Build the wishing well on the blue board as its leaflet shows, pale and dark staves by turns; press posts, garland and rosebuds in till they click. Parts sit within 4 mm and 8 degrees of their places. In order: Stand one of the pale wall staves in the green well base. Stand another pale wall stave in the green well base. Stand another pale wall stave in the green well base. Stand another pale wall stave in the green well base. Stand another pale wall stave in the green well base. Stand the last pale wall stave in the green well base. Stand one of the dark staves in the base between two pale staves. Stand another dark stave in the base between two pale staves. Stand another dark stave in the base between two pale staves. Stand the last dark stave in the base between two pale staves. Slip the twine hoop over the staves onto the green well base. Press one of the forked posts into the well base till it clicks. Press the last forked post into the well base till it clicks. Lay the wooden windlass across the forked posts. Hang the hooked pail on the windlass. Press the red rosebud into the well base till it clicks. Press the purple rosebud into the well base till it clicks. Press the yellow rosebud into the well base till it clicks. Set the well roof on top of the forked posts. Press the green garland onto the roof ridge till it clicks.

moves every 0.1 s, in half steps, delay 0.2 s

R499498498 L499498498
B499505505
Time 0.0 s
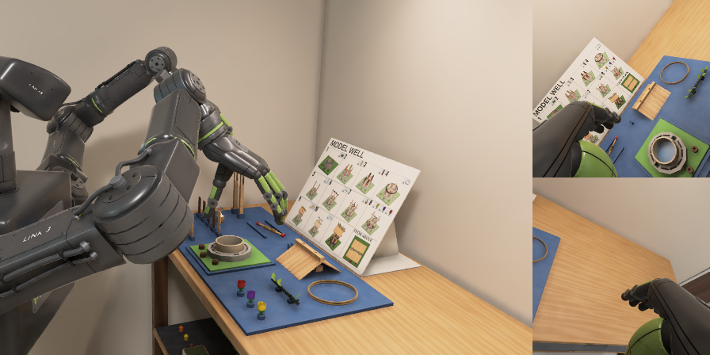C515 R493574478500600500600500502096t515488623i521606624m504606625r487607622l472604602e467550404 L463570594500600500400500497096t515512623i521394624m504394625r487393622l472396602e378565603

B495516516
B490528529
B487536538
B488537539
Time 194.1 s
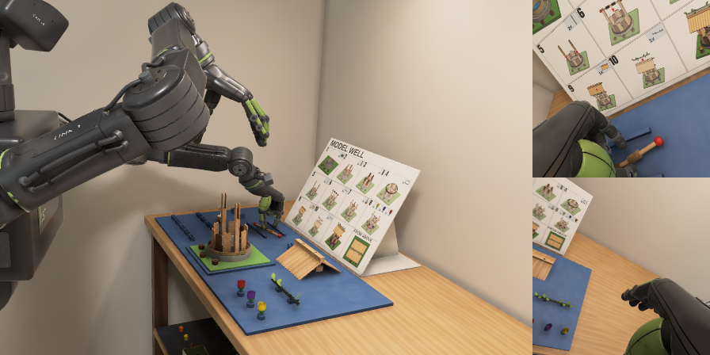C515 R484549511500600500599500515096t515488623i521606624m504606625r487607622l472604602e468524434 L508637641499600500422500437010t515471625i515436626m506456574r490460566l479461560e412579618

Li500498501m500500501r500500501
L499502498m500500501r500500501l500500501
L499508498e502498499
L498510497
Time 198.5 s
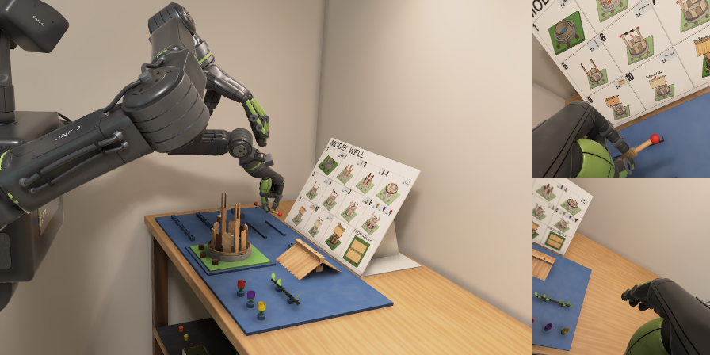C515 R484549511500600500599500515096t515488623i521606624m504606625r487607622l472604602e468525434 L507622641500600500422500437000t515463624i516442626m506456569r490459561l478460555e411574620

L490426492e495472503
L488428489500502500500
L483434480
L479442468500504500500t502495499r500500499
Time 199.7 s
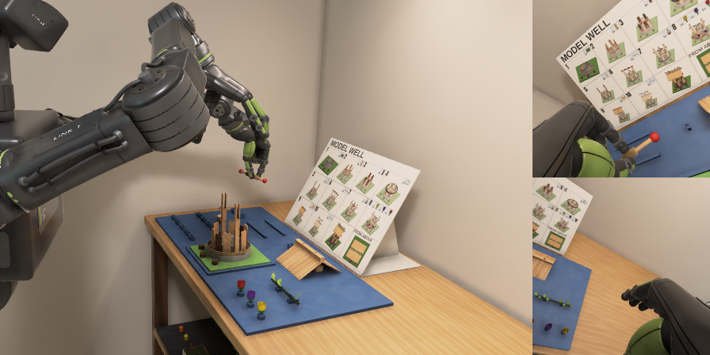C515 R484549511500600500599500515096t515488623i521606624m504606625r487607622l472604602e468524434 L495594620500600501417501444000t516463625i516443626m506456568r490459560l478460555e402565624

L472496435500508500500t500494498i501505499
L473496439500506500500e497494502
L474498445498506501500
L477498450498506501500
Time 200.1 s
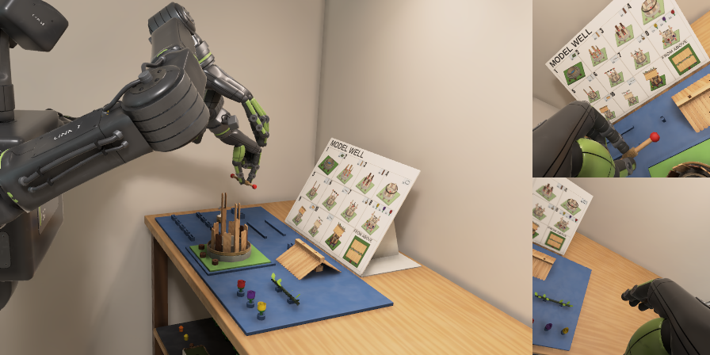C515 R484549511500600500599500515096t515488623i521606624m504606625r487607622l472604602e468524434 L489594606500600502414501449000t516463625i516443626m506456568r490459560l478460555e400565625

L482500457500506500500t500496499
L485504462501504502500r500500501
L490508473i501505498m500500501
L494512483500502500500t500496499i500504499l501500501
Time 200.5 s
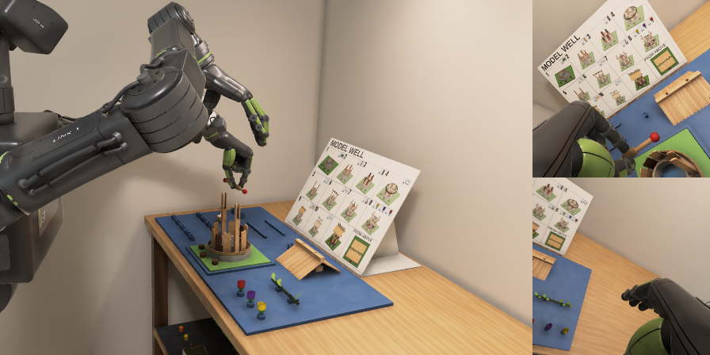C515 R484548511500600500599500515096t515488623i521606624m504606625r487607622l472604602e468525434 L484595595500600502412501453000t516463624i516442626m506456568r490459560l478460555e400565625

L495512492t500497499m500500502r500500501
L495508496t500494498i500505498m500500501
Lt500495498i501505498
L499500498t500496499i501504499
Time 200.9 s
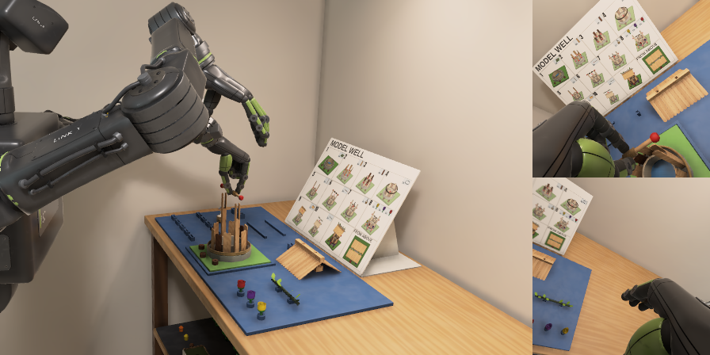C515 R484549511500600500599500515096t515488623i521606624m504606625r487607622l472604602e468525434 L482598592499600502411500454000t516463625i516442626m506456570r490459562l479460556e400565625

Lt500495499i501505499m500500499
Lr500500499l500500499
Lt501494498i501506498m500500499
L499500498500502500500t501495498m500500499
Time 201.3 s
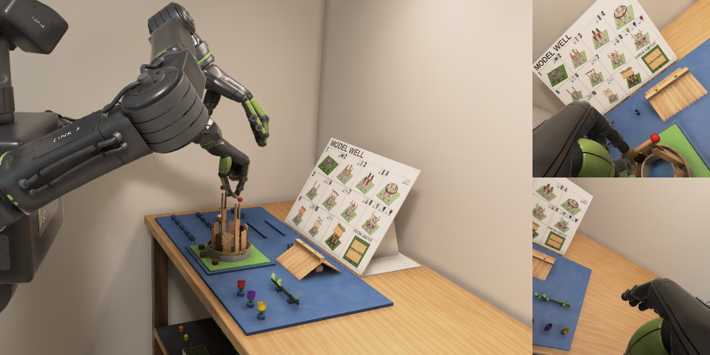C515 R484549511500600500599500515096t515488623i521606624m504606625r487607622l472604602e468525434 L482598592499600502411500454000t515463625i516442626m506456570r490459562l479460556e400566625

L497502499t500496499i500505499
L497506499497502499500t500495499
L499510498497504499500
L499512498i501505498
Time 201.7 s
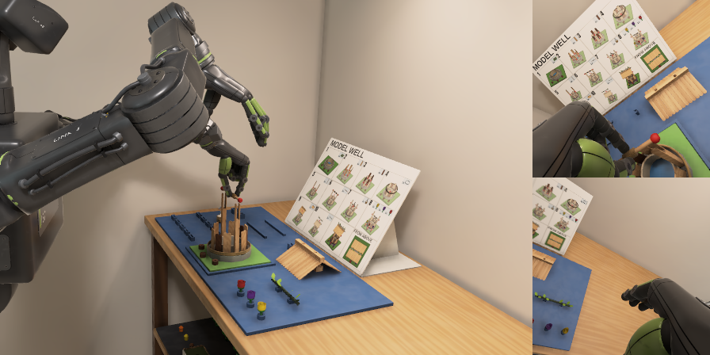C515 R484549511500600500599500515096t515488623i521606624m504606625r487607622l472604602e468525434 L482599592499600501411500455000t515463625i516443626m506456569r490459561l479460555e400566625

L497512499t501496499
L497510499i501503499m500500501r499500501l500500501
L498508497t500497499m500500502
L498506497t500496499i500504499r500500501
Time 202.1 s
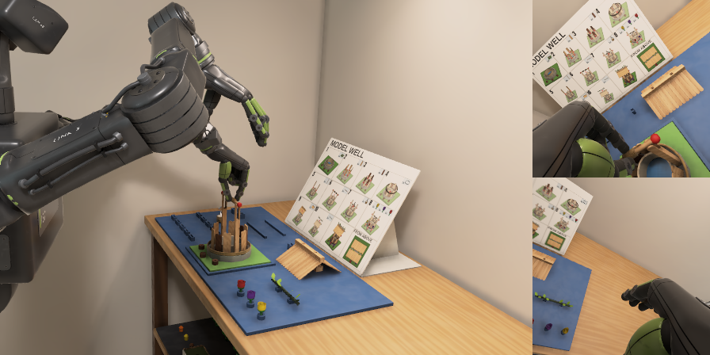C515 R484549511500600500599500515096t515488623i521606624m504606625r487607622l472604602e468525434 L482602592499600500410500457000t516463625i516443626m506456569r490459561l479460555e398566625

L498504497
hold
Lt500497499r500500501
Li500503499l500500501
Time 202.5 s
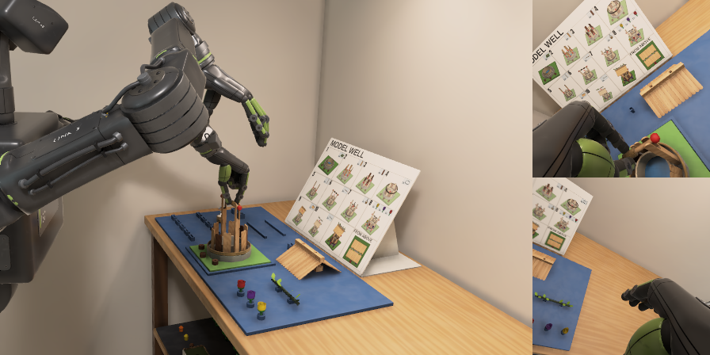C515 R484549511500600500599500515096t515488623i521606624m504606625r487607622l472604602e468525434 L482604592499600500410500456000t515463625i516442626m506456571r490459562l479460556e398567625

Lm500500501
Lt500497499r500500501
L499500498t501495499i501505499
L499504498t500494498i501506498m500500499r500500499l501500499
L498510497m500500498
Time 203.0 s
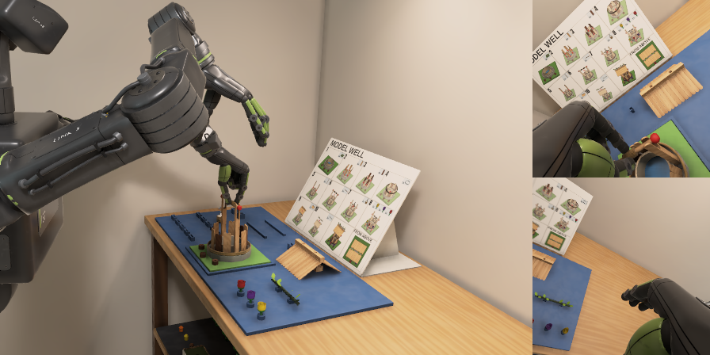C515 R484549511500600500599500515096t515488623i521606624m504606625r487607622l472604602e468525434 L482604592499600500410500456000t515463625i516442626m506456571r490459563l478460557e398567625

L498512497t500496499i500505499r500500498
L499514498t501495499i501505499l500500499
L499514498m500500499
L498514497
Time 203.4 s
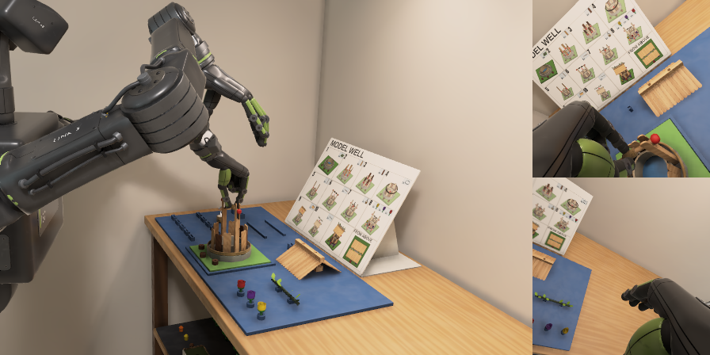C515 R484549511500600500599500515096t515488623i521606624m504606625r487607622l472604602e468525434 L482607592500600500410500457000t515463625i516443626m507456570r490459562l479460556e398568625

L498512497t500496499i500504499
L499510498t500497499i500503499m500500501
L497508499r500500501l500500501
L496504498m500500502r500500502
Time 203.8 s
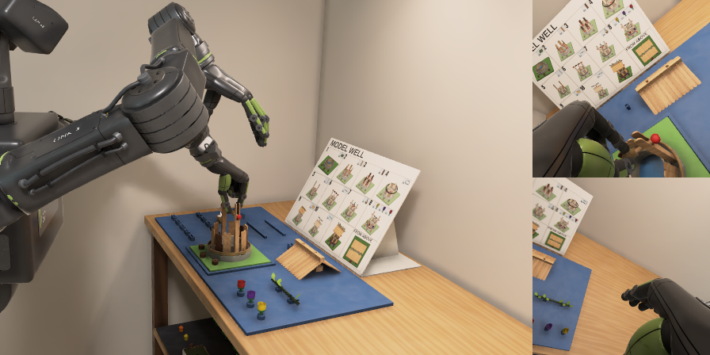C515 R484549511500600500599500515096t515488623i521606624m504606625r487607622l472604602e468525434 L482610592500600500410500456000t515463625i516443626m507456569r490459562l479460556e397568625

L498500497t500497499l500501502
Lt500498499m500500502
L499500498r500500501
Lt500497499
Lt501494499i501505499
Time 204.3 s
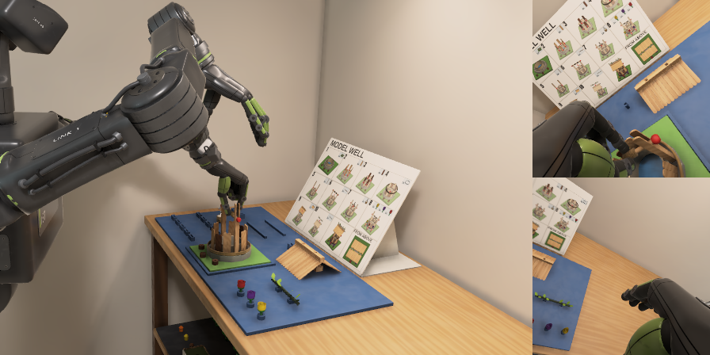C515 R484549511500600500599500515096t515488623i521606624m504606625r487607622l472604602e468525434 L482611592500600500410500456000t515464625i516443626m507456572r490459564l479461558e397569625

Lt501495499i501504499m500500499r500500499l500500499
Lt500499500i500501500l500500499
Lt500502500i500499500m500500501r500500501l500500501
Lt500504500i500497500m500500501r500500501l500500501
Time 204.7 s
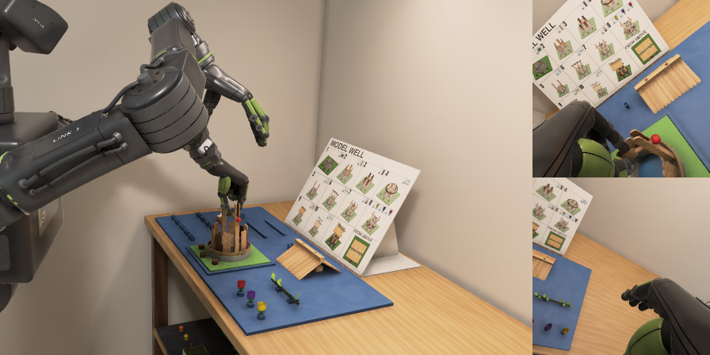C515 R484549511500600500599500515096t515488623i521606624m504606625r487607622l472604602e468525434 L482611592500600500410500456000t515463625i516443626m507456572r490459564l478461557e397569625

Lt500506500i499495500
Lt500510500i499490499m500500501r500500501
Lt500506500i499493499l501500501
Lm500500501r500500501
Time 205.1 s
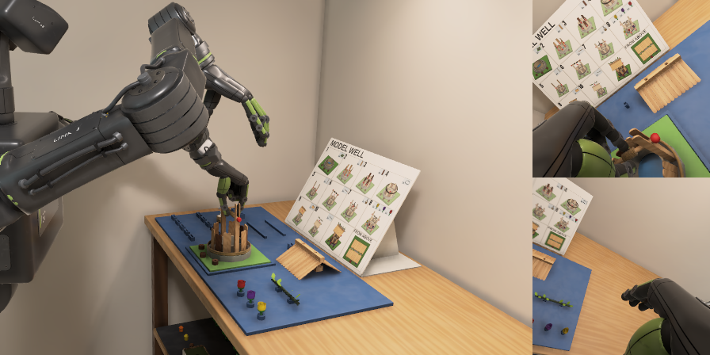C515 R484549511500600500599500515096t515488623i521606624m504606625r487607622l472604602e468525434 L482612592499600500410500456006t515468625i515439626m507456572r490459564l478461558e397569625

Li500499500
Lm500500501r500500501l500500501
hold
Li500501500
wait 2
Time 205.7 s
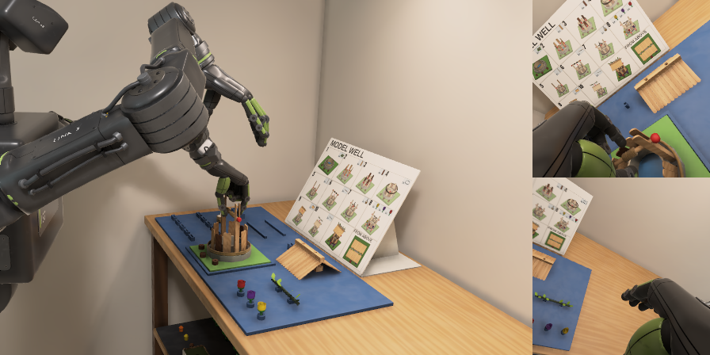C515 R484549511500600500599500515096t515488623i521606624m504606625r487607622l472604602e468525434 L482612592499600500410500456013t515473625i515433626m507456574r490459566l479461560e397569625

L498490497
L498480497
L498468497
L498458497
L497444499
L497436509501500502500
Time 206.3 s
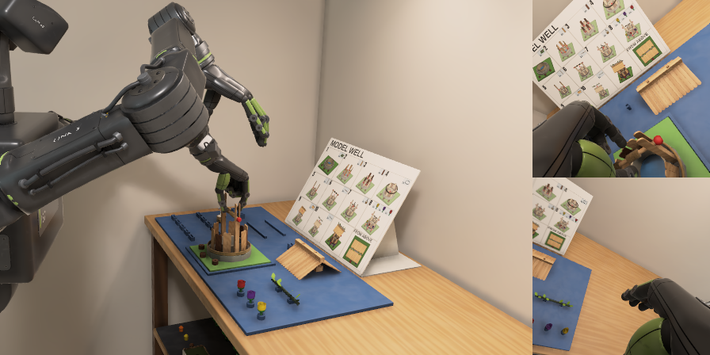C515 R484549511500600500599500515096t515488623i521606624m504606625r487607622l472604602e468525434 L482608592500600500410500456013t515473625i515434626m507456574r490459566l479461560e397568625

L493448530503500508500e498478501
L491464553503500512500
L492480569504500514500
L491496575505502516500
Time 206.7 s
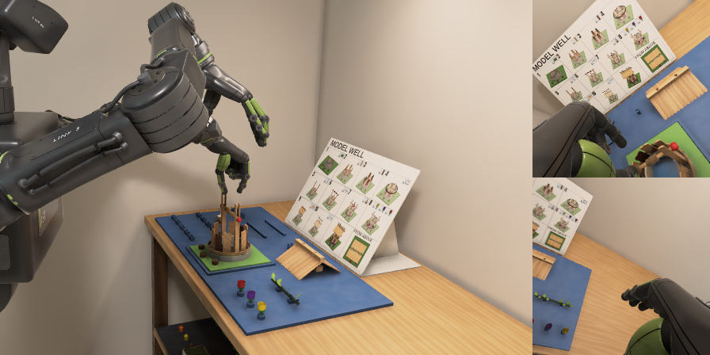C515 R484549511500600500599500515096t515488623i521606624m504606625r487607622l472604602e468525434 L481597595497600501410498457013t515473625i515434626m507456574r490459566l479461560e398565625

L489498576507502515500
L489498576507500515500
L488500574505500516500
L488502574505500516500
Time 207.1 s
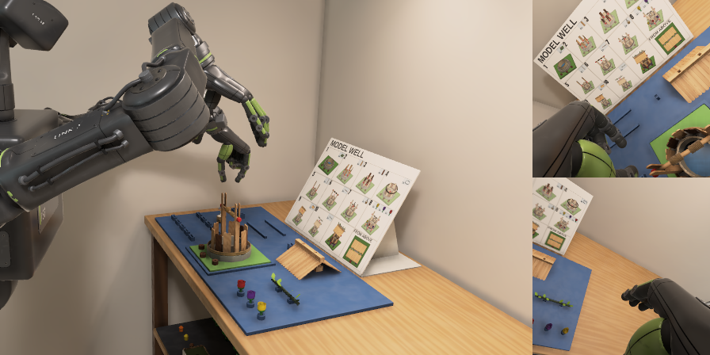C515 R484549511500600500599500515096t515488623i521606624m504606625r487607622l472604602e468524434 L480595612486599505410489457013t515473625i515434626m507456574r490459566l479461560e395563626

L487508575506500513500
L485514572505502508500
L483522570503500505500
L481528570
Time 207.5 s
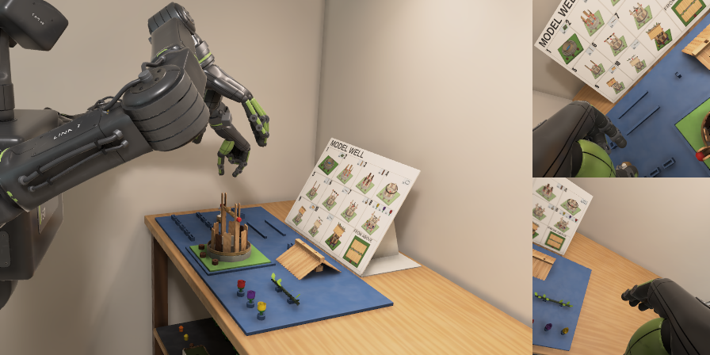C515 R484549511500600500599500515096t515488623i521606624m504606625r487607622l472604602e468524434 L477596629475596508412481457013t515473625i515434626m507456574r490459566l479461560e395563626

L481532567
L483534566
L482536564
L481538560
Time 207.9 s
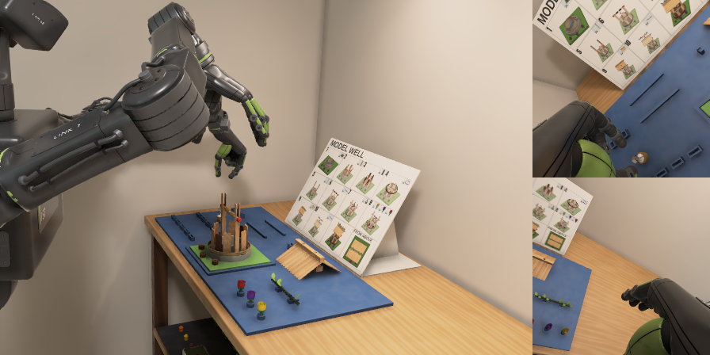C515 R484549511500600500599500515096t515488623i521606624m504606625r487607622l472604602e468524434 L473602645472596509412479457013t515473625i515434626m507456574r490459566l479461560e391564627

L485542548
L491546534
L495546518
L498544504
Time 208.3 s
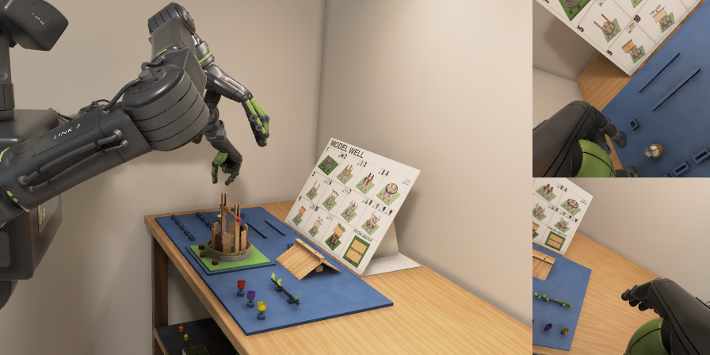C515 R484549511500600500599500515096t515488623i521606624m504606625r487607622l472604602e468524434 L470611658472596509412479457013t515473625i515434626m507456574r490459566l479461560e388565627

L499536498
L498528497
L498520497
L498512497
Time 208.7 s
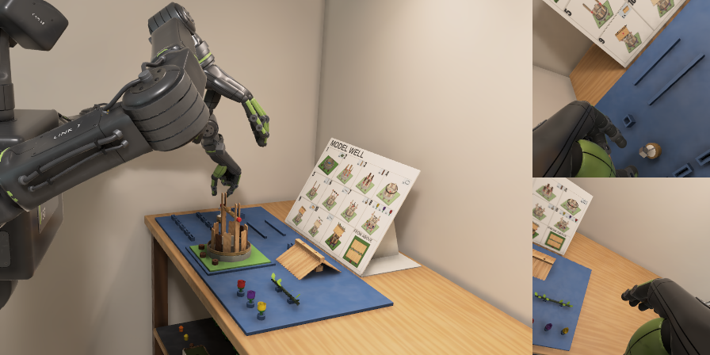C515 R484549511500600500599500515096t515488623i521606624m504606625r487607622l472604602e468524434 L470622660473596509412479457013t515473625i515434626m507456574r490459566l479461560e388567627

L499504498
hold
hold
L498496497
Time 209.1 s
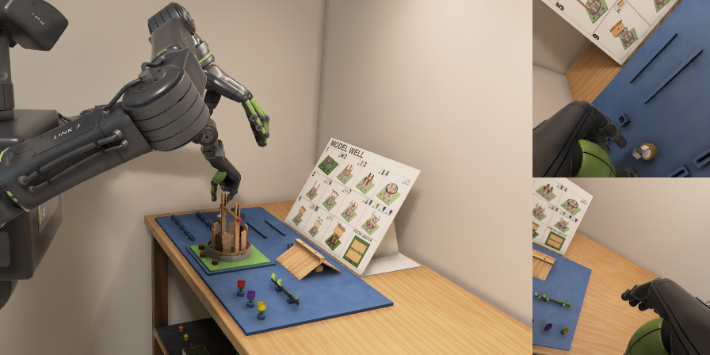C515 R484549511500600500599500515096t515488623i521606624m504606625r487607622l472604602e468524434 L470625660473596509412479456013t515473625i515434626m507456574r490459566l479461560e388568627

hold
L498500497502500499500
L498504497502500496500
L498508497504500495500
L496510498505500492500
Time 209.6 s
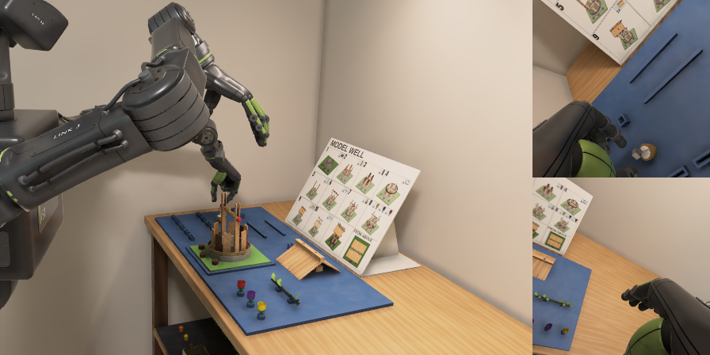C515 R484549511500600500599500515096t515488623i521606624m504606625r487607622l472604602e468524434 L470626660473596510412480456013t515473625i515434626m507456574r490459566l479461560e388568627

L498514497505500490500
L497516495505502490500
L497512495505502492500
L497508495503500493500
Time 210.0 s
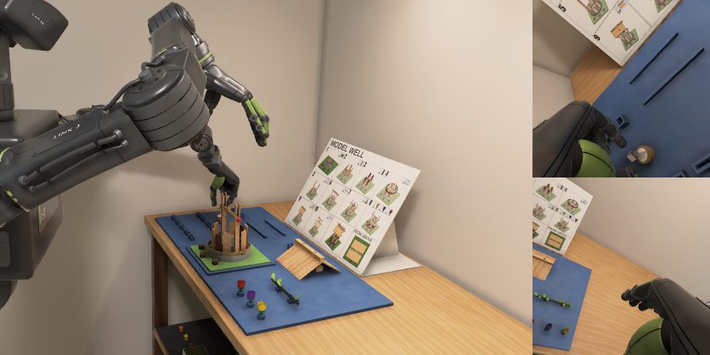C515 R484549511500600500599500515096t515488623i521606624m504606625r487607622l472604602e468524434 L470629660479597513411487456013t515473625i515434626m507456574r490459566l479461560e385568627

L500506496
L499502498502500496500
L499500498
hold
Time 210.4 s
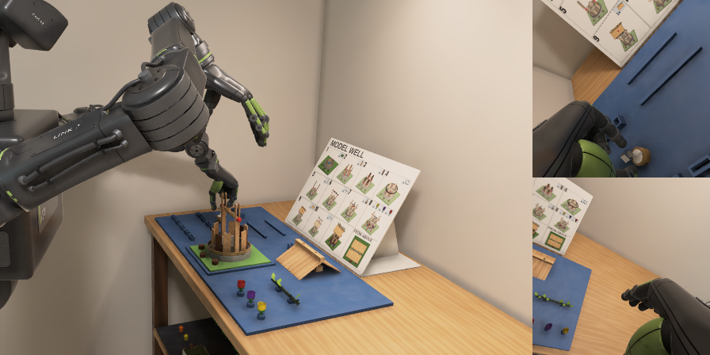C515 R484549511500600500599500515096t515488623i521606624m504606625r487607622l472604602e468524434 L470632660483597515411492456013t515473625i515434626m507456574r490459566l479461560e383567627

hold
Lt500494500i500506500
hold
Lt500494500i501506500
Lt500495500i501506500
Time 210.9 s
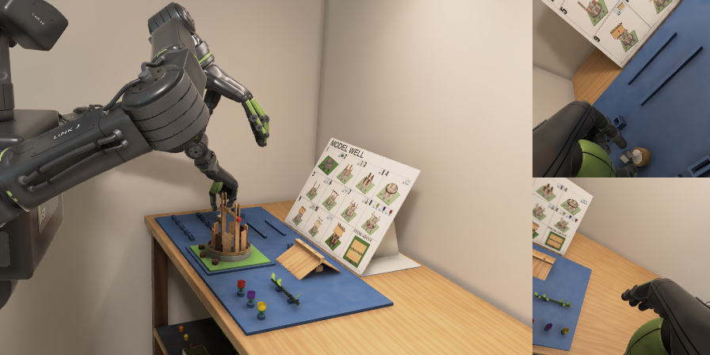C515 R484549511500600500599500515096t515488623i521606624m504606625r487607622l472604602e468524434 L470632660484597516410493456009t515470625i515437626m507456574r490459566l479461560e383567627

Lt500495500
Lt500497499i500504499
Lt500496498i500504498m500500498r500500498l500500498
Lm500500497r500500497
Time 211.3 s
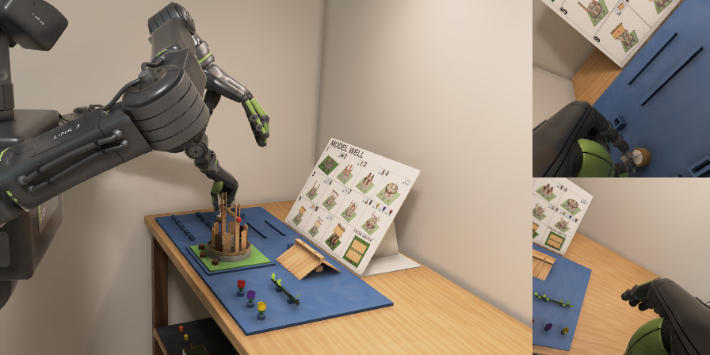C515 R484549511500600500599500515096t515488623i521606624m504606625r487607622l472604602e468524434 L470632660484597516410493456003t515467625i516441626m507456574r490459566l479461560e383567627

Lm500500497l500500497
Lm500500497r500500498l500499498
hold
hold
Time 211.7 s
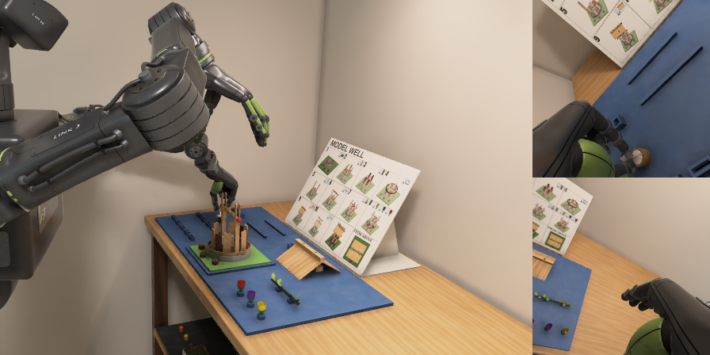C515 R484549511500600500599500515096t515488623i521606624m504606625r487607622l472604602e468524434 L470632660484597516410493456003t515467624i516441626m507456572r490460564l479461557e383567627

L499492498
L499488498
L499484498
L498480497
L498478497
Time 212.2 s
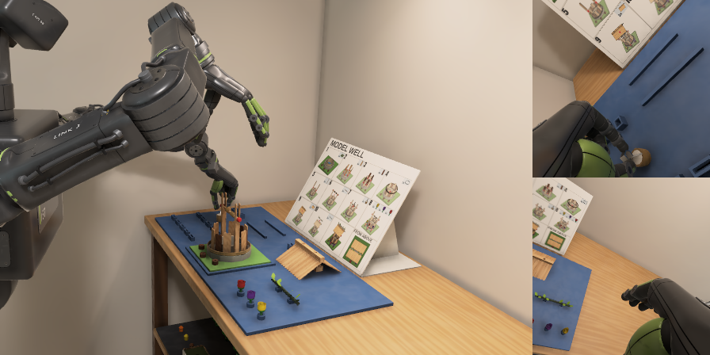C515 R484549511500600500599500515096t515488623i521606624m504606625r487607622l472604602e468524434 L470631660484597516410493456003t515467624i516441626m507456570r491459562l478460556e383567627

L498478497
L499482498
L499484498
hold
